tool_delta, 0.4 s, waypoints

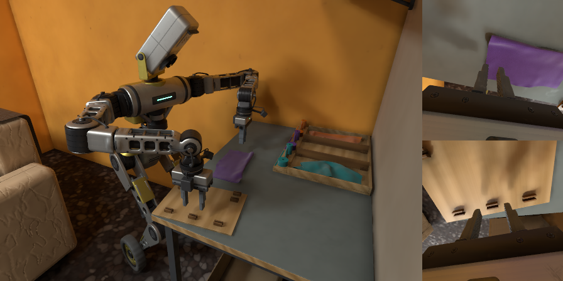R -58 521 631, 0 100 0, 94 0 -35, 45. L 137 510 1052, -2 100 -4, -40 -5 -92, 18. Base. Camera 1321, 0 44 90, 100 1 0

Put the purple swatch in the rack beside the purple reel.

R492496528500500498500 L500500500 B500500500
